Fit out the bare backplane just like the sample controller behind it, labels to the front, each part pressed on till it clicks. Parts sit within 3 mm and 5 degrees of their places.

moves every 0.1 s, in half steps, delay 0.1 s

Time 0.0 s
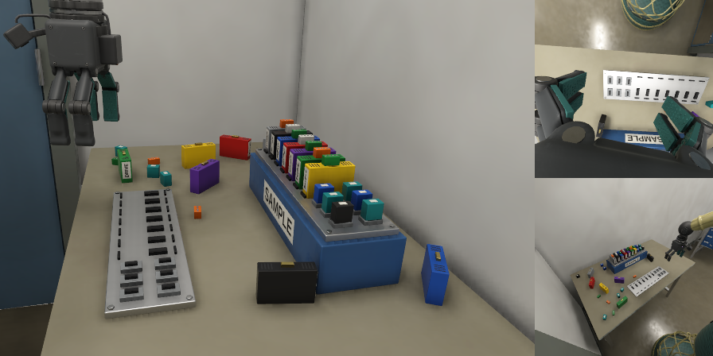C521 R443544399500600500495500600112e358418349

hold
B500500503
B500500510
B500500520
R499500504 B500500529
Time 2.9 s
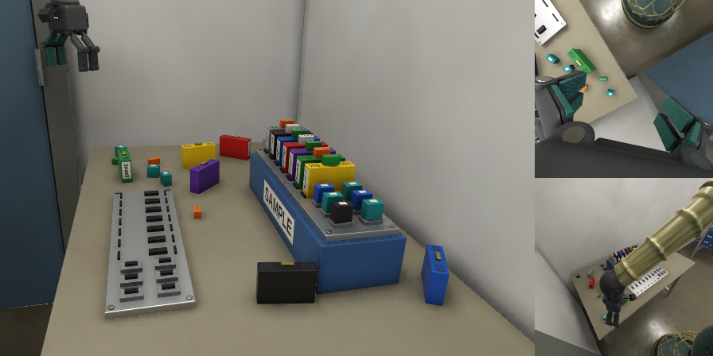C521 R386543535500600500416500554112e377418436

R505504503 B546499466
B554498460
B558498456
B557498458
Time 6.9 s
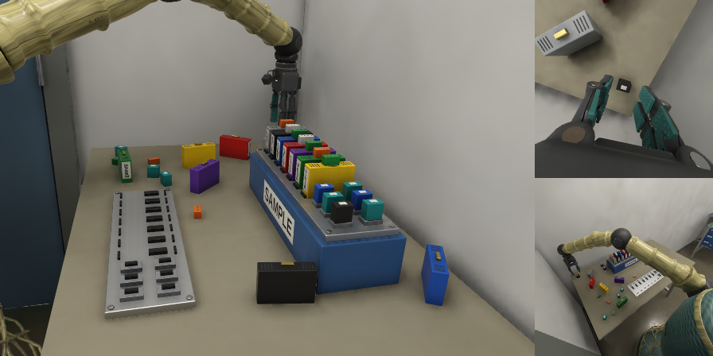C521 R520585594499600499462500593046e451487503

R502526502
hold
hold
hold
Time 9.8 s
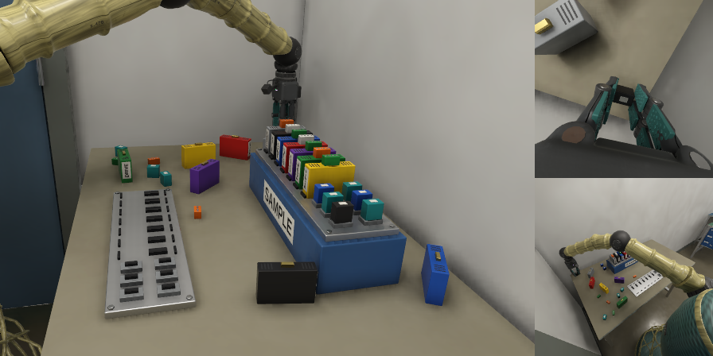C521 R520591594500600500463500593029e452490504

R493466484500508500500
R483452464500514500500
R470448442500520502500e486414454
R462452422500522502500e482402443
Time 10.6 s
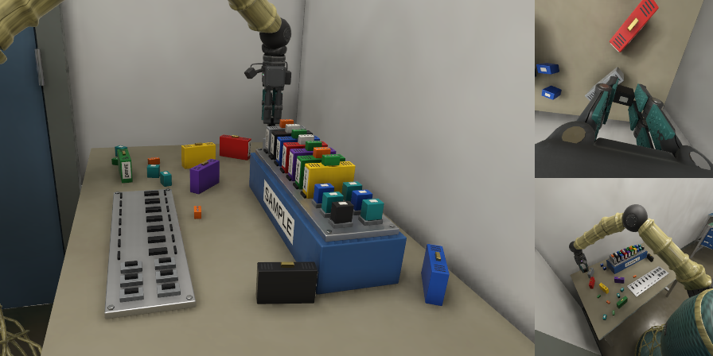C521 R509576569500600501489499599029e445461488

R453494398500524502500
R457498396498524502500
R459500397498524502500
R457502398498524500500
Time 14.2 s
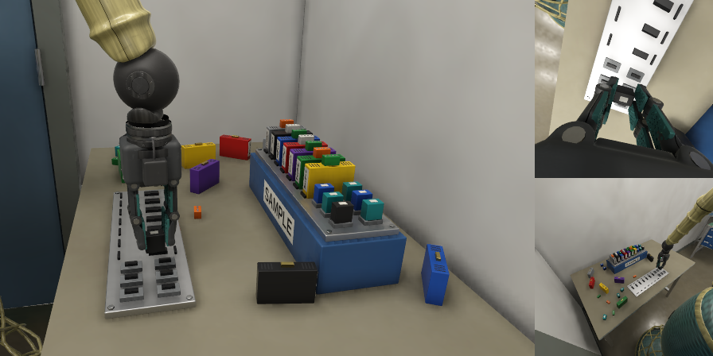C521 R462583401500600500594500535029e406420402

B501500468
R501500504 B500500483
hold
R499498504
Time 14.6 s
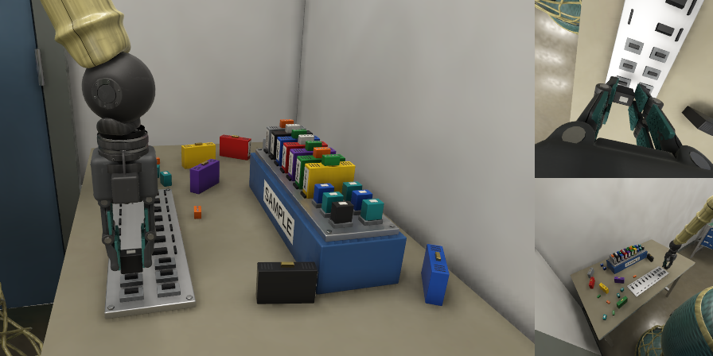C521 R458584389500600500596500527029e401420393

hold
hold
hold
R496510499
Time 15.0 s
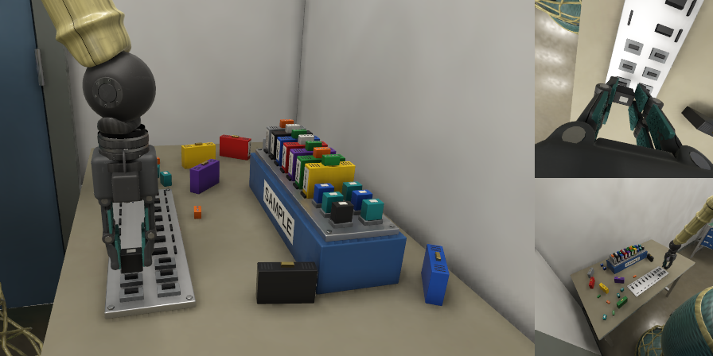C521 R458583390500600500596500527029e401420394

R494522499
R494528499
R498526502
R500518502
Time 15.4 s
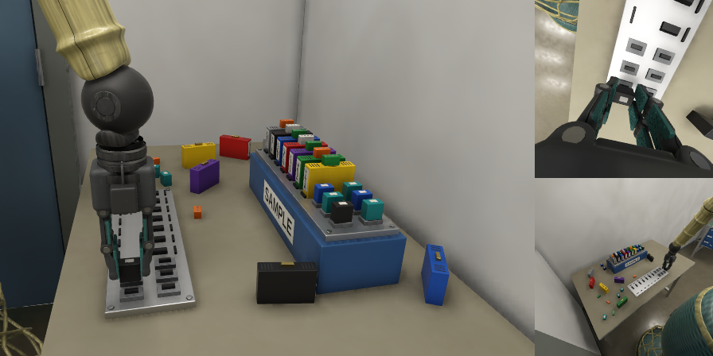C521 R457588390500600500596500527029e405421393

R500510502
hold
hold
R500500500
hold
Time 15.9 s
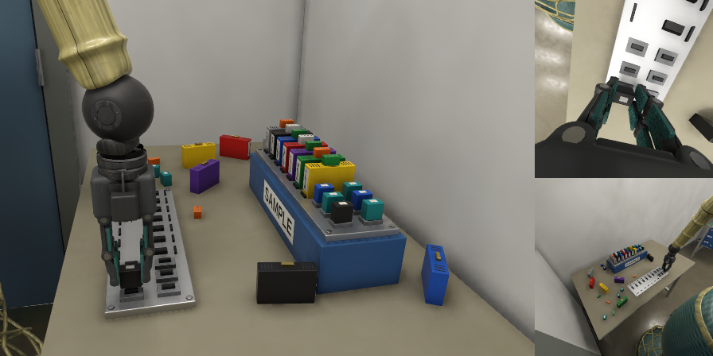C521 R457590390500600500596500527029e407423394

hold
R498504500
R498508500
R498510502
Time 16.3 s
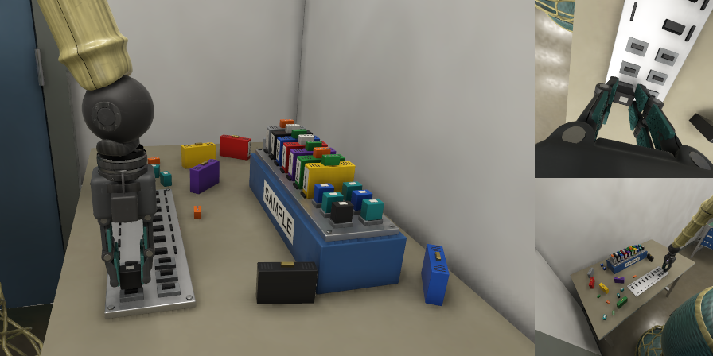C521 R457591390500600500596500527029e408423393

R498512502
R496512501
R496514501
R496518501
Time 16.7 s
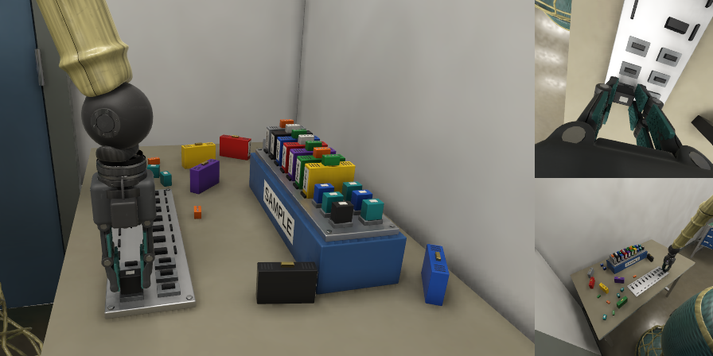C521 R457593390501600500596500527029e410424394

R496518501
R496514501
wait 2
R498508502
R498504500502500502514
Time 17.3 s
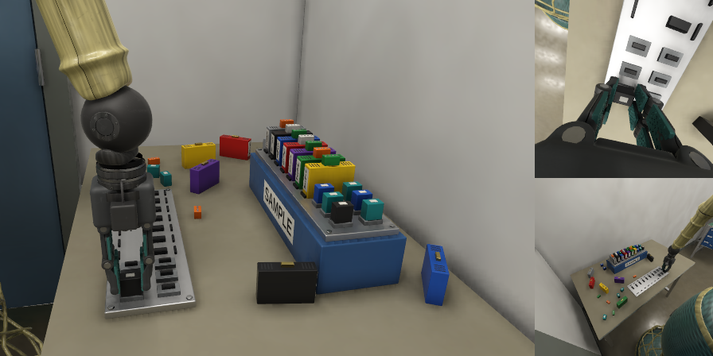C521 R457594390501600499596499527029e411425394

R498502500502500502507
hold
R500498502
hold
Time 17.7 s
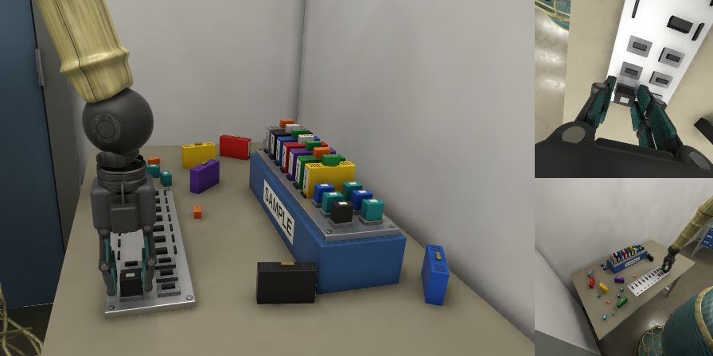C521 R457594390500600500596500527036e411425393

Re498500483
Re497500467
Re498500463
Re498500465
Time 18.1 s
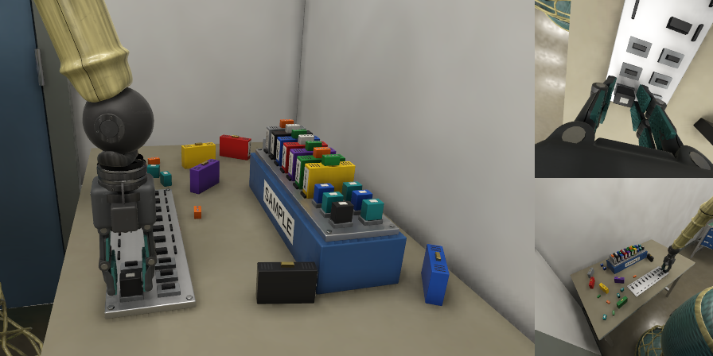C521 R457594390500600500596500527036e411425389

Re498502465
Re498502465
Re498504463
Re496504460
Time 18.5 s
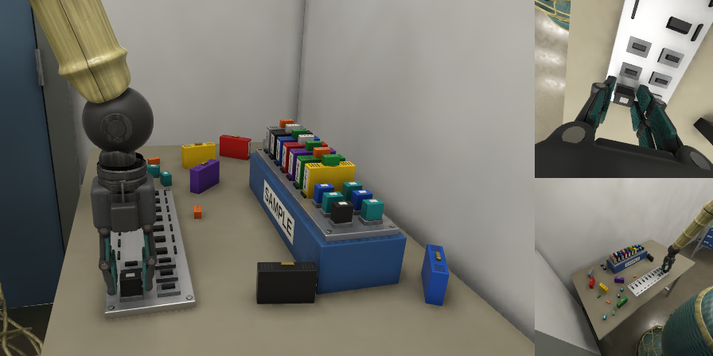C521 R457594390500600500596500527036e410426382

Re497506458
Re497506458
Re497508456
Re496510454
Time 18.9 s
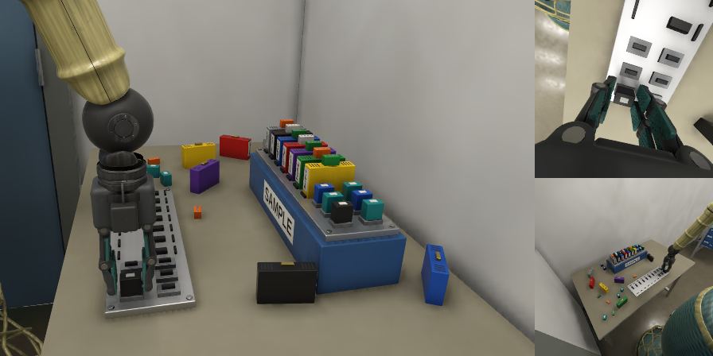C521 R457594390500600500596500527036e410427373

Re497512450
Re497512448
Re497514446
Re496518442
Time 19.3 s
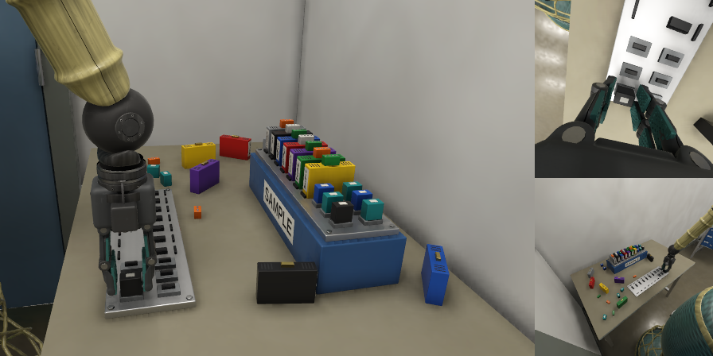C521 R457594390500600500596500527036e409429362

Re495522438
Re494526435
R500490500e485518446
R500472500e473502463
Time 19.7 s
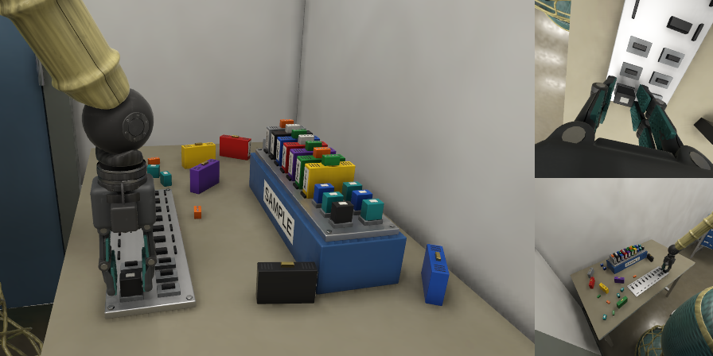C521 R457594390500600500596500527036e408434349

R499462506e470492477
R497462512500498500500e470490485
R492472529500494500500e483490502
R485482552500490500500e499488522
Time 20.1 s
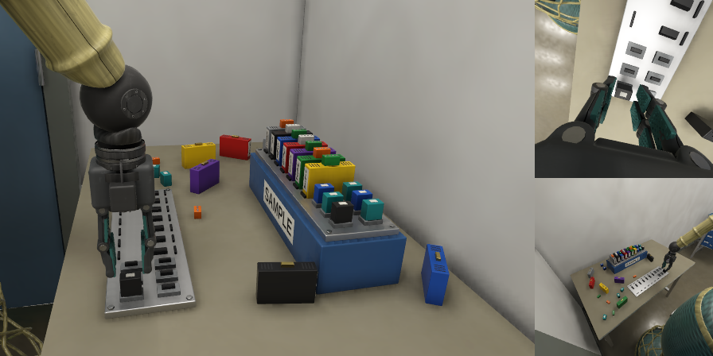C521 R456586391500600500596500528036e402433343

R477488577500486500500e514484546
R470490598500484500500e524490548
R466492607500486500500e527494553
R465496605500486500500e529492566
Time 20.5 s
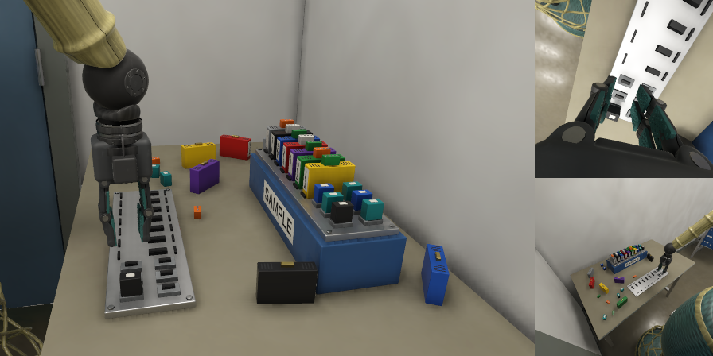C521 R451584409500600500592500538036e404430351

R467496605502486500500e525490571
R469496606502486500500e523492573
R471494606502486500500e523494573
R471494606502486500500e521496572
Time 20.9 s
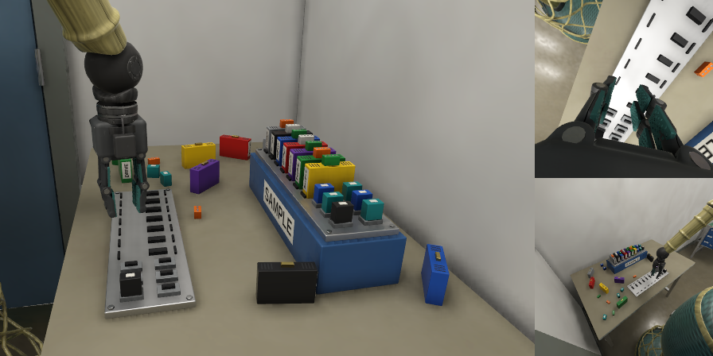C521 R443583432501600499588500548036e409428368

R469496606504486501500e519498574
R467498605504486501500e516500575
R469496604502488500500e516502575
R471496604502488500500e515506573
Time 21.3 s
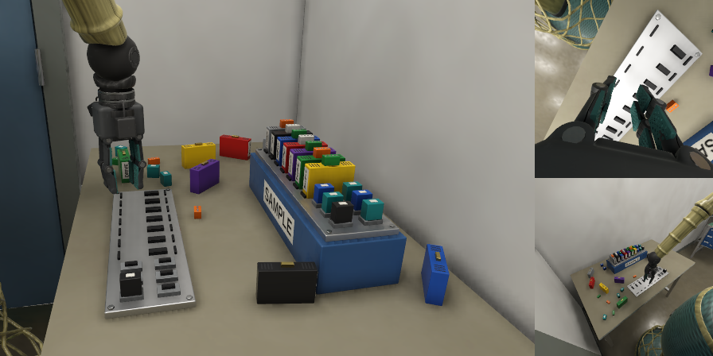C521 R436582454501600499582500557036e413426386

R471496606502486500500e513508570
R471494604502486502500
R469496604502488502500
R465498605502488500500e506510577
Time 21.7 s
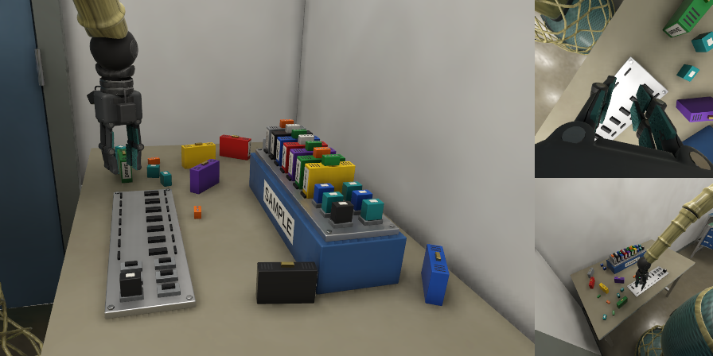C521 R429581477500600499577501564036e415428403

R462500606502486500500e508514577
R464502607502486500500e506518577
R466504607502486500500e504522577
R466506607502488500500e504524577
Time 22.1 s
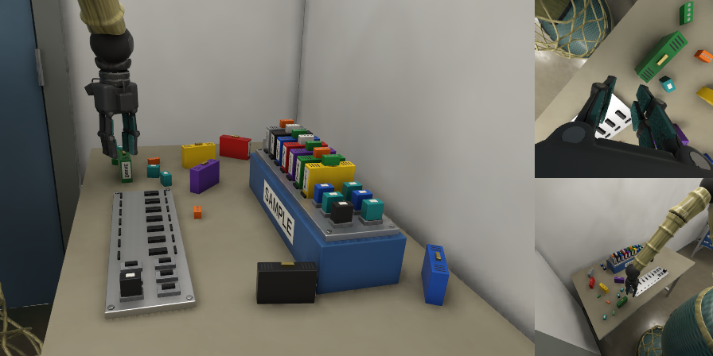C521 R421581500500600499570501572036e415430421

R466504607502488500500e502526576
R466504607502486500500e500528576
R466506607502486500500e500530576
R468510608502486500500e501536578
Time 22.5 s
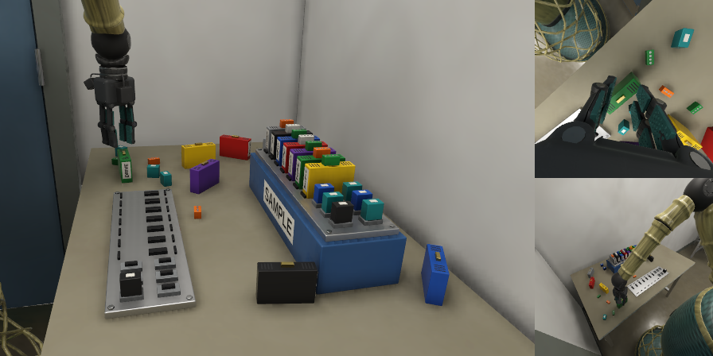C521 R413582523500600499562501578036e415436439

R473516605502486500500e499540578
R474518601502486500500e518554567
R477520587502486500500e532560552
R481522568502488500500e541562538
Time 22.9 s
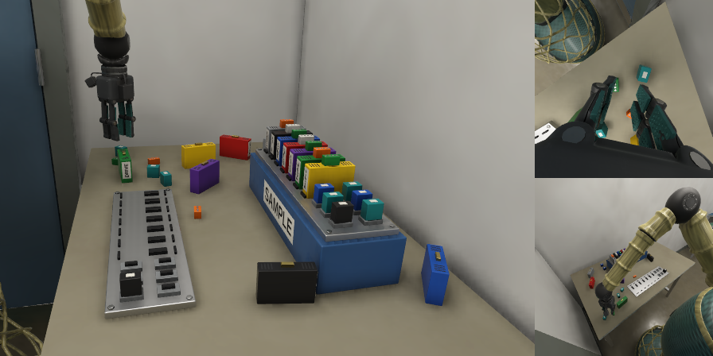C521 R407585545500600499553501585036e416446455

R486522546502490498500e535550526
R494520525502494498500
R498514510
hold
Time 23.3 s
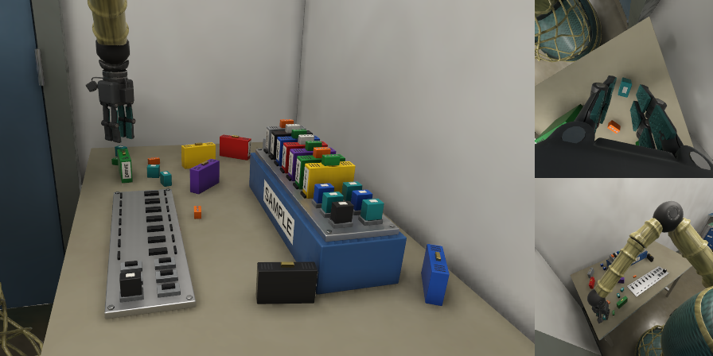C521 R404590554500600500548500588036e422456462

hold
hold
hold
R500510500
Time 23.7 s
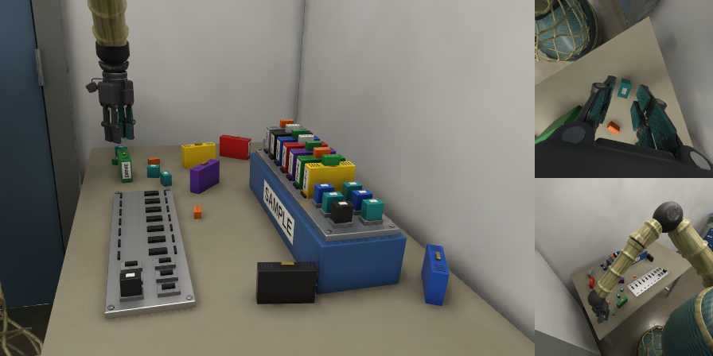C521 R404590554500600500548500588036e422456463

R500524500
R500530500e508518510
R500528500e521526505
R502522498e527526500
